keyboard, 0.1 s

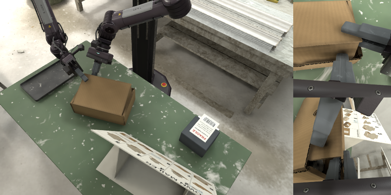R -257 757 655, 68 18 -71, -6 -95 -30, 5. L -227 772 696, -31 72 -62, -89 0 45, 0. Base. Camera 1690, 2 80 59, 100 -3 0

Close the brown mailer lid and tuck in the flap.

R> x5 L> d11 r11 w1 i1
